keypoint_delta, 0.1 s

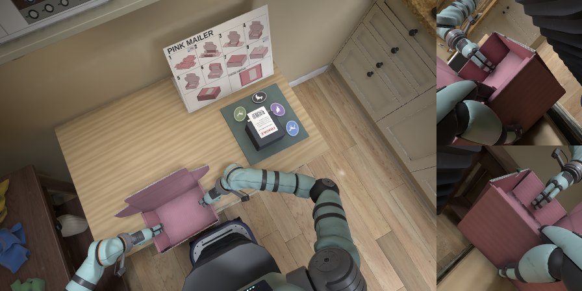R -30 1056 75, -6 100 -3, -87 -7 -48, 5, tips 13 43 104, 18 60 104, 4 61 105. L -249 1036 -53, 7 100 4, -87 8 -49, 32, tips 13 -37 104, 18 -81 106, 4 -81 105. Base. Camera 1940, 0 96 27, 100 0 0

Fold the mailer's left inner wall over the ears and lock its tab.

R501508500495499497504499502t502513494i500494499m500498500 L500501501527497515471502483t505469479i499528499m500515499
